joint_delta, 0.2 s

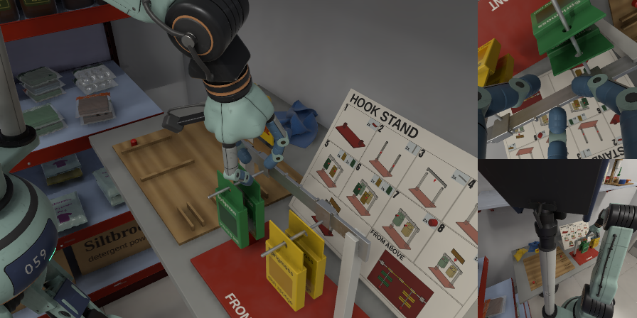R joints 2 16 94 18 57 -90, 514 42 289, 13 25 -96, 19 94 27, 32, tips 0 -26 147, 20 12 147, -19 11 147. Torso joints 280. Base. Camera 641 -471 672, -23 78 -58, 97 25 -4

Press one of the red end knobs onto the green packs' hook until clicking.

R457473536476496462501t500500500i500500501m500500500 B500500500
